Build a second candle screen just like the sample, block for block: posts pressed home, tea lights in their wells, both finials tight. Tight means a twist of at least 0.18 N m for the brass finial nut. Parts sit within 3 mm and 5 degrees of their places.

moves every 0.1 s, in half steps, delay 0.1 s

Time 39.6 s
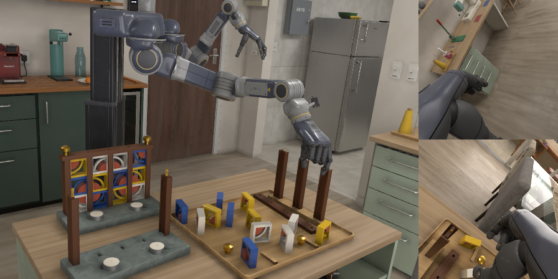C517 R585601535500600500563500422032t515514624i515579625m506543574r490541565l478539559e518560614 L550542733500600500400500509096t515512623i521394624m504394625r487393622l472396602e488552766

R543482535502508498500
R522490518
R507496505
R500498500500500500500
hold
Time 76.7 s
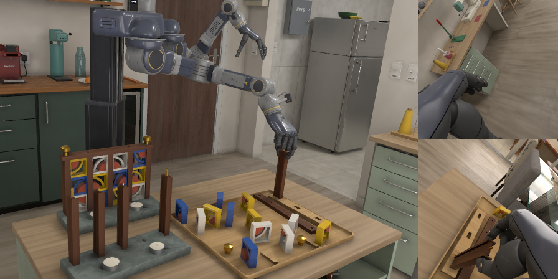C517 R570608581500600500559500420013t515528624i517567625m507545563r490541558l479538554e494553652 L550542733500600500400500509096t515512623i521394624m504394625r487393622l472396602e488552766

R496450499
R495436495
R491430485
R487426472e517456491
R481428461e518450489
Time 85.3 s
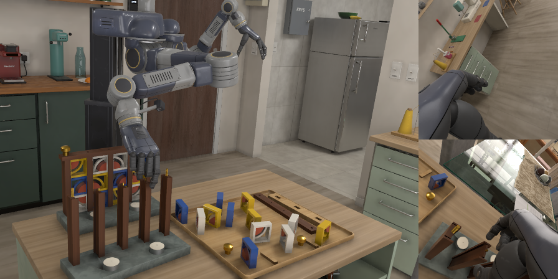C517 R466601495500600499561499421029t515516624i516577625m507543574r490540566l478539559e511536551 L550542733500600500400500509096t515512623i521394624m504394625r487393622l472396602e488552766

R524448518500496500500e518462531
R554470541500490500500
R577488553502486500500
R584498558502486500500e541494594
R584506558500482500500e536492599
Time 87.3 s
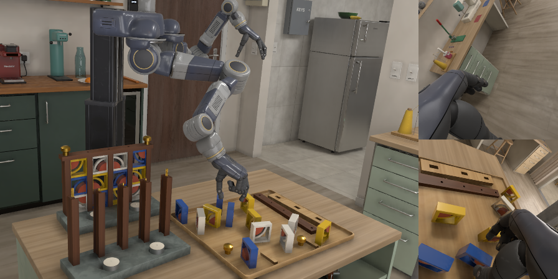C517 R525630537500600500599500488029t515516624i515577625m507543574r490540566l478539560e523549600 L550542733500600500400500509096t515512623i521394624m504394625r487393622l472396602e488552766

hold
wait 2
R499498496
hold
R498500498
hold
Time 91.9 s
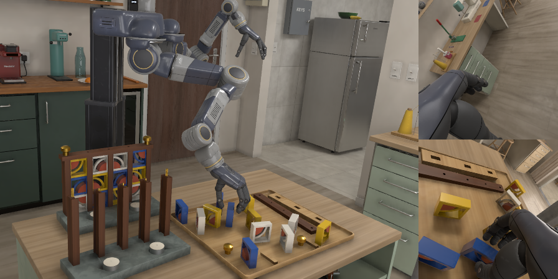C517 R525638536500600500599500488036t515521624i521572626m504573625r487573622l472575609e522554599 L550542733500600500400500509096t515512623i521394624m504394625r487393622l472396602e488552766

hold
Rt501507501i501497501m500496501r500505500l503500500
Rt501510500i501492499m500493498l502505500
Rt501511500m500493498
Rt501513498i500492498m500493497l501505499
Rt502513498i500493498m500493497l501504500
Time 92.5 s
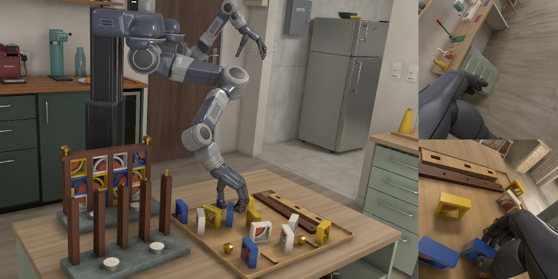C517 R525638536500600500599500488020t516531624i522565625m504566624r487578622l474579609e522554599 L550542733500600500400500509096t515512623i521394624m504394625r487393622l472396602e488552766

Rt502514497i500493498m500493497
Rt501514496i500493498m500493497l500502500
Rt500514496l500503500
Rt499514496l500504499
hold
Rl500503499
hold
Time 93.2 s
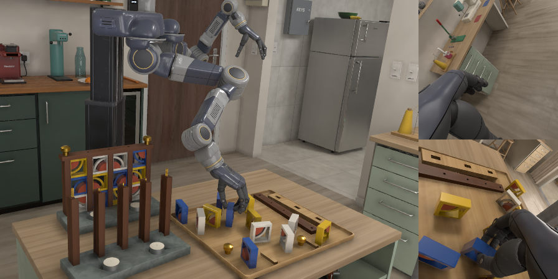C517 R525638536500600500599500488015t516534625i523564625m504564623r487578622l474585609e522554599 L550542733500600500400500509096t515512623i521394624m504394625r487393622l472396602e488552766

R500496498
R498476498e504480501
R498454498e507466505
R498440498e506464509
R496434499e504466509
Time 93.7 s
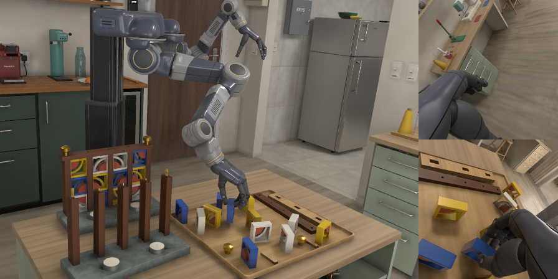C517 R525631536500600500599500488015t516534625i523564625m504564623r487578622l474587608e523549600 L550542733500600500400500509096t515512623i521394624m504394625r487393622l472396602e488552766

R495432497e503464506
R495432493500502500500e503460504
R489430484500504500500e504460497
R482430477500506500500e502468487
R472432467500508500500e502470475 Le500500500
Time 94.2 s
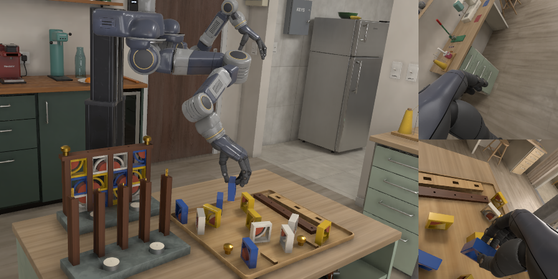C517 R524614535500600500599500487015t516534625i523564625m504564623r487578622l474587608e524540600 L550542733500600500400500509096t515512623i521394624m504394625r487393622l472396602e488552766

R466436457500510500500e499470460
R456446445502514502500e498474445
R447452434502518502500
R442462427500520500500
R437472424500520500500e488492421
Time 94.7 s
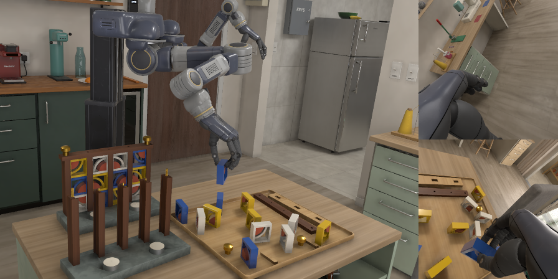C517 R514597522500600500597501475015t516534625i523564625m504564623r487578622l474587608e524533588 L550542733500600500400500509096t515512623i521394624m504394625r487393622l472396602e488552766

R433474423500522502500e481492418
R428474426500522502500e478492423
R421476433500522500500e472490424
R416476440500522500500e469488428
R413474447500522502500
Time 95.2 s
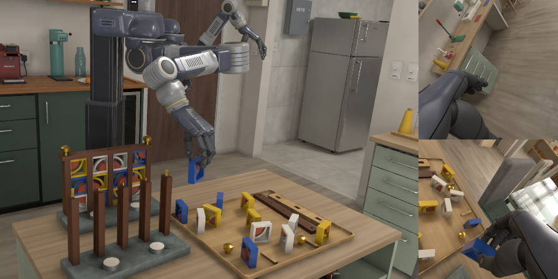C517 R495590501499600501589501455015t516534625i523564625m504564623r487578622l474587608e518530565 L550542733500600500400500509096t515512623i521394624m504394625r487393622l472396602e488552766

R410474453500522502500
R405476460500524500500
R402476465500522500500e452486439
R401476467498522502500e449484444
R401480469500522502500e448494446
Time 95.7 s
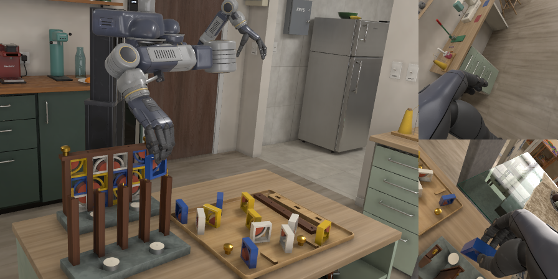C517 R467583487498600502576503436015t515534625i523564625m504564623r487578622l474587608e504527543 L550542732500600500400500509096t515512623i521394624m504394625r487393622l472396602e488552766

R408488472500520500500e444498449
R416502476500518500500e450500458
R448522485
R483534495500504502500
R500524500
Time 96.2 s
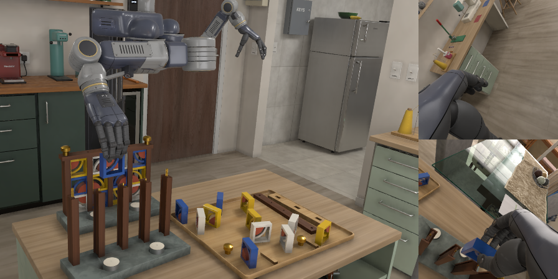C517 R448583481499600503566503425015t515534625i523564625m503564623r487578622l474587608e493528533 L550542732500600500400500509096t515512623i521394624m504394625r487393622l472396602e488552766

R500508502498500500500
hold
hold
hold
hold
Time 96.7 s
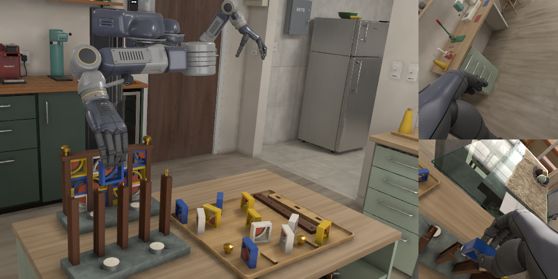C517 R448586480498600502566503425015t515534625i523564625m503564623r487578622l474587608e493530533 L550542733500600500400500509096t515512623i521394624m504394625r487393622l472396602e488552766

R500498502
R501498504
hold
hold
hold
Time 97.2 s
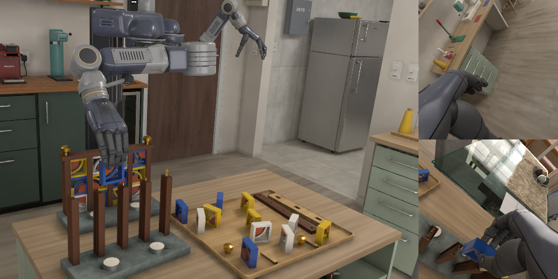C517 R448586481498600502566503425015t515534625i523564625m503564623r487578622l474587608e494530533 L550542732500600500400500509096t515512623i521394624m504394625r487393622l472396602e488552766

R496502501502500500500
R498506500502502502500
R498508502502504502500
R498510502502502502500
R498510502
R498510502
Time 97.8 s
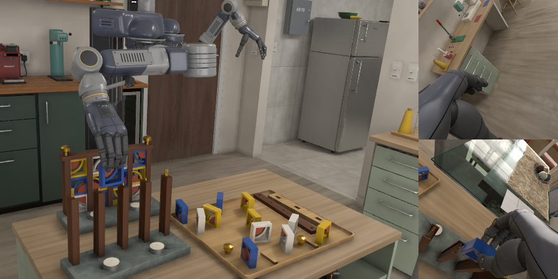C517 R448588481497600504564505424015t515534625i523564625m503564623r487578622l474587608e494531533 L550542732500600500400500509096t515512623i521394624m504394625r487393622l472396602e488552766

R498510502
R498508500
R498508500
R496508501
R496510501
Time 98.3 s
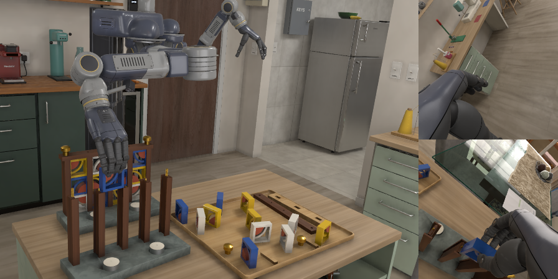C517 R448591481497600505565506424015t515534625i523564625m503564623r487578622l474587608e494533533 L550542732500600500400500509096t515512623i521394624m504394625r487393622l472396602e488552766

hold
R498502502
hold
hold
R498502500
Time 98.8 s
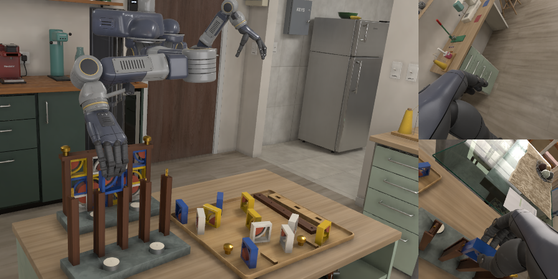C517 R448593481497600505565506424015t515534625i523564625m503564623r487578622l474587608e494534533 L550542732500600500400500509096t515512623i521394624m504394625r487393622l472396602e488552766

R498520500e498504498
R498540500e502514500
R498552500e500528498
R498558500e500530500
R498558500e498528498
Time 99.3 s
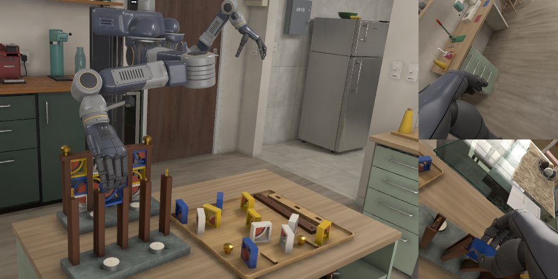C517 R448603481497600505565506424015t515534625i523564625m503564623r487578622l474587608e494537533 L550542733500600500400500509096t515512623i521394624m504394625r487393622l472396602e488552766

R498556500e493528497
R498558500e496530499
R498556498
R498548500
R498534500
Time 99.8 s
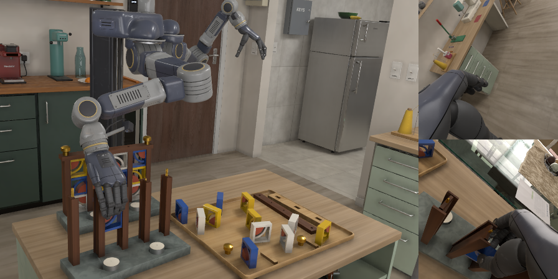C517 R448619481497600505565506424015t515534625i523564625m504564623r487578622l474587608e492546532 L550542733500600500400500509096t515512623i521394624m504394625r487393622l472396602e488552766

R498518502
hold
hold
Rt500511497i500495499m500495498
Rt500504499i500498499m500498499
Rt500499500i500501500m500501500r500501500l500501500
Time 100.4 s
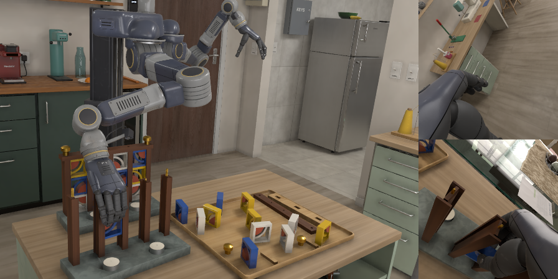C517 R448622481497600505564506424016t515533625i523564625m503564623r487578622l474587608e492549532 L550542732500600500400500509096t515512623i521394624m504394625r487393622l472396602e488552766

Rt500498500i500502500m500502500r500503500l501500500
Rt500497500i500504500m500503500r500504500l500504500
Rt500496500i500505500m500504500r500505500l501504500
Rt500486499i499511500m500512501r500508500l499509497
R498500500i499508501m500510502l499504499
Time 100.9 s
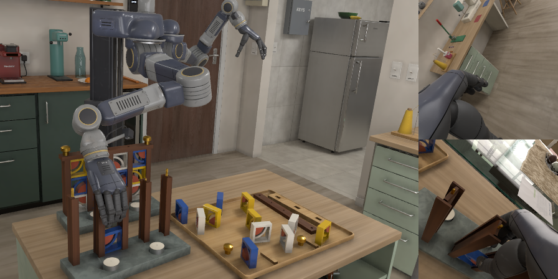C517 R448622481497600505564506424028t515527625i523571625m503570623r488584622l474592608e492549532 L550542733500600500400500509096t515512623i521394624m504394625r487393622l472396602e488552766

Ri498505501m501506502r500502500l499501500
Rr500497500l499498501
Ri499500500r500494500l500495502
Rr500493500l500494502
R498494500r500493500l500494501
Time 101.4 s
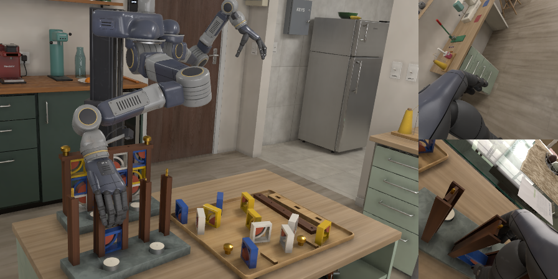C517 R448622481497600505564506424044t515518624i521576626m504576625r488582622l473590609e492549532 L550542732500600500400500509096t515512623i521394624m504394625r487393622l472396602e488552766

R498472500r500494500l500494500
R498446500l499497500e506470501
R498428502l499495500e506458501
R498416502l500496500e509454503
R500412502e509454504 Le502500500
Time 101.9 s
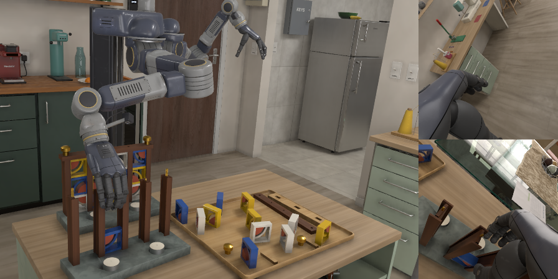C517 R448609481497600504564505424044t515517624i521576625m504576625r488577622l472582610e493543532 L550542732500600500400500509096t515512623i521394624m504394625r487393622l472396602e488552766

R509418503502498500500l501498500e512458508
R540450497500488500500l500499500e519474517
R574488493500478498500e533492527
R594514491500472498500e541508533
R599524488500470500500e536508532
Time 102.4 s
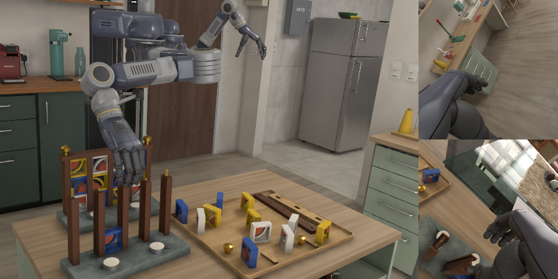C517 R460596480497600504573505432044t515517624i521576625m504576625r488577622l472579609e498535536 L550542733500600500400500509096t515512623i521394624m504394625r487393622l472396602e488552766

R600532490500470500500e529516527
R598528490498470498500e527516528
R599530496497470496500e525514524
R598532503500468498500e523516526
R598532513500468498500e524520530
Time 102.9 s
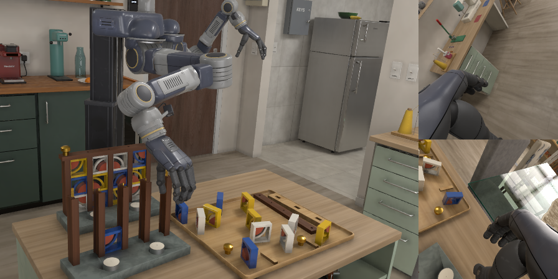C517 R488605478497600502590504456044t515517624i521576625m504576625r488577622l472579609e506538544 L550542733500600500400500509096t515512623i521394624m504394625r487393622l472396602e488552766

R594534524500466498500e524520532
R588534537497466496500e524516534
R582534548499466496500e525516538
R578530559500466498500e526518544
R571532568500468498500e527518550
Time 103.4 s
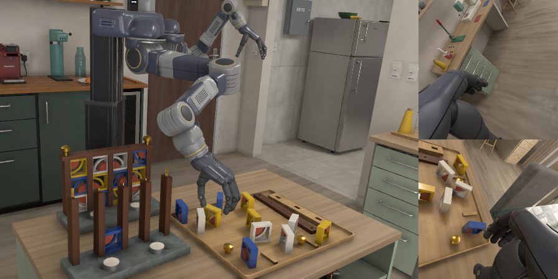C517 R515615490498600501600503490044t515517624i521576625m504576625r488577622l472579609e514544556 L550542732500600500400500509096t515512623i521394624m504394625r487393622l472396602e488552766

R565532578500470498500e529512558
R559530581500470498500e527512562
R556528583500470498500e523514561
R552528584500470498500e519514560
R552530584502470498500e515516558
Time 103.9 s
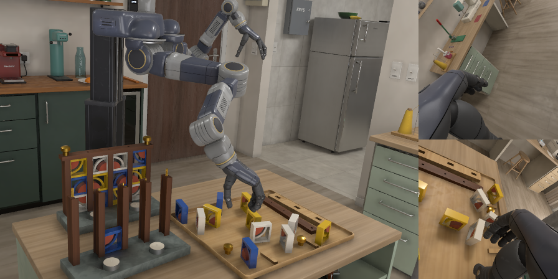C517 R531623510499600500599501517044t515517624i521576625m504576625r488577622l472579609e520547569 L550542733500600500400500509096t515512623i521394624m504394625r487393622l472396602e488552766

R549530581502472498500e512512553
R540522564500478498500
R528514544500484500500
R512508522
R501502506502498500500
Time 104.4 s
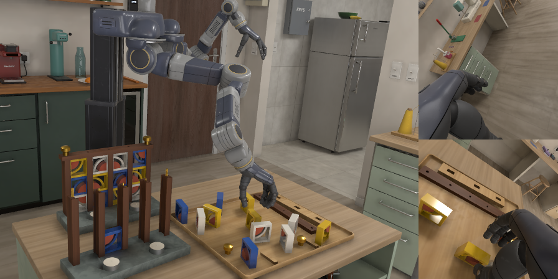C517 R542630528499600500593501537044t515517624i521576625m504576625r488577622l472579609e523551584 L550542733500600500400500509096t515512623i521394624m504394625r487393622l472396602e488552766

hold
hold
hold
hold
R498518498t500501500i500499500r500496500l500496500
R497536496500500498500t500506500i500496500m500498500
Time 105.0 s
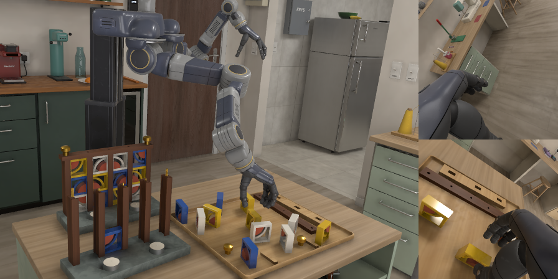C517 R542630528500600500593500537044t515517624i521576625m504576625r488577622l472579609e523551583 L550542733500600500400500509096t515512623i521394624m504394625r487393622l472396602e488552766

R495538495t500503500m500497500l500498500
R497528496t500503500m500498500l500499500
R498514500t500509498i500495499m500496499
Rt500501500i500498500m500499500
Rt500506499i500496499m500498499
